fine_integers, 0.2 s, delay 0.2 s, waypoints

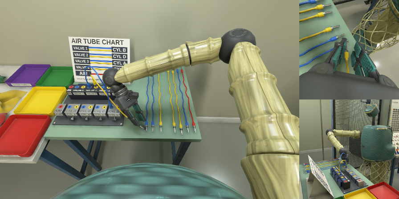R 488 62 884, -44 -47 -77, -73 68 0, 25. Camera 128 1 1453, 65 1 -76, 2 -100 0
48777,6219,88378,9893,-22704,3562,2454

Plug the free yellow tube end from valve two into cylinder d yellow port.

48712,6271,87613,9895,-22705,3560,2454
